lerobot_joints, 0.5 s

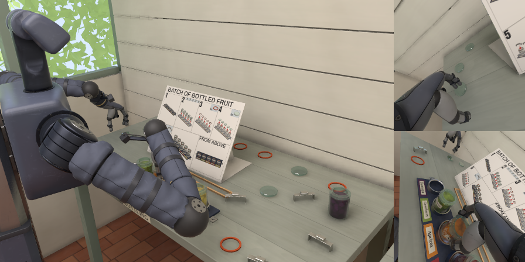R joints 47 33 -62 132 49 -80 23, 371 -9 83, 0 0 -100, 51 86 -1, 51, tips 15 13 124, 24 79 125, 6 79 125, -10 43 56, -22 41 51. L joints 87 109 -101 131 49 -57 61, 370 471 92, 0 0 -100, -91 -42 0, 67, tips 15 -6 124, 24 -87 125, 7 -87 125, -10 -40 66, -21 -39 60. Torso joints 690. Base. Camera -20 -1044 700, 42 81 -40, 87 -48 -6
{"right_j1.pos": 47.2, "right_j2.pos": 33.1, "right_j3.pos": -61.7, "right_j4.pos": 132.3, "right_j5.pos": 48.8, "right_j6.pos": -79.9, "right_j7.pos": 23.2, "right_grip.pos": 53, "right_thumb_x.pos": 15.4, "right_thumb_y.pos": 13.3, "right_thumb_z.pos": 124.4, "right_index_x.pos": 24.0, "right_index_y.pos": 79.0, "right_index_z.pos": 125.3, "right_middle_x.pos": 6.5, "right_middle_y.pos": 78.8, "right_middle_z.pos": 124.9, "right_ring_x.pos": -9.9, "right_ring_y.pos": 43.2, "right_ring_z.pos": 55.6, "right_little_x.pos": -21.8, "right_little_y.pos": 41.4, "right_little_z.pos": 50.6, "left_j1.pos": 86.8, "left_j2.pos": 108.7, "left_j3.pos": -101.2, "left_j4.pos": 131.4, "left_j5.pos": 48.8, "left_j6.pos": -56.6, "left_j7.pos": 61.2, "left_grip.pos": 69, "left_thumb_x.pos": 15.2, "left_thumb_y.pos": -5.8, "left_thumb_z.pos": 124.4, "left_index_x.pos": 24.1, "left_index_y.pos": -87.5, "left_index_z.pos": 125.4, "left_middle_x.pos": 6.5, "left_middle_y.pos": -87.3, "left_middle_z.pos": 125.5, "left_ring_x.pos": -9.9, "left_ring_y.pos": -40.3, "left_ring_z.pos": 65.8, "left_little_x.pos": -21.4, "left_little_y.pos": -38.6, "left_little_z.pos": 60.0, "t1.pos": 690.1, "forward.pos": 0.0, "left.pos": 0.0, "turn_left.pos": 0.0}

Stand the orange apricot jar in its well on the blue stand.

{"right_j1.pos": 46.3, "right_j2.pos": 33.3, "right_j3.pos": -62.3, "right_j4.pos": 131.8, "right_j5.pos": 47.7, "right_j6.pos": -78.8, "right_j7.pos": 22.7, "right_grip.pos": 62, "right_thumb_x.pos": 15.7, "right_thumb_y.pos": 7.9, "right_thumb_z.pos": 124.6, "right_index_x.pos": 24.3, "right_index_y.pos": 83.8, "right_index_z.pos": 125.4, "right_middle_x.pos": 6.5, "right_middle_y.pos": 83.4, "right_middle_z.pos": 125.3, "right_ring_x.pos": -10.1, "right_ring_y.pos": 42.7, "right_ring_z.pos": 55.7, "right_little_x.pos": -21.2, "right_little_y.pos": 41.0, "right_little_z.pos": 50.8, "left_j1.pos": 86.8, "left_j2.pos": 108.7, "left_j3.pos": -101.2, "left_j4.pos": 131.4, "left_j5.pos": 48.8, "left_j6.pos": -56.6, "left_j7.pos": 61.3, "left_grip.pos": 70, "left_thumb_x.pos": 15.3, "left_thumb_y.pos": -5.8, "left_thumb_z.pos": 124.4, "left_index_x.pos": 24.0, "left_index_y.pos": -87.6, "left_index_z.pos": 125.4, "left_middle_x.pos": 6.5, "left_middle_y.pos": -87.3, "left_middle_z.pos": 125.4, "left_ring_x.pos": -9.9, "left_ring_y.pos": -40.3, "left_ring_z.pos": 65.8, "left_little_x.pos": -21.2, "left_little_y.pos": -38.6, "left_little_z.pos": 60.1, "t1.pos": 690.2, "forward.pos": 0.0, "left.pos": 0.0, "turn_left.pos": 0.0}
